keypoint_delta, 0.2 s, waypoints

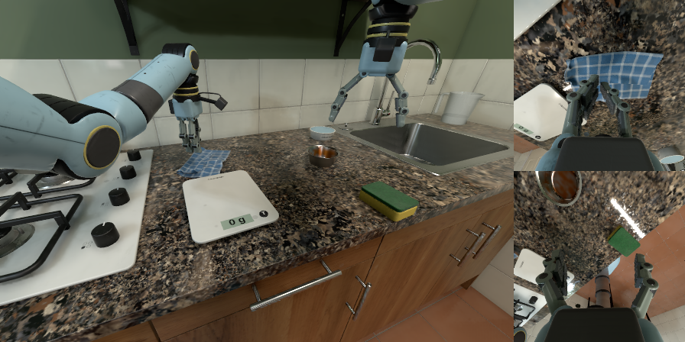R 228 119 431, 0 100 0, 91 0 -41, 104. L -182 230 558, 0 100 2, 18 -2 98, 4. Head 24 29. Camera 289, 0 48 88, 100 0 0

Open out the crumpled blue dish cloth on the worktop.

R500500500 L498509501498501498504500488
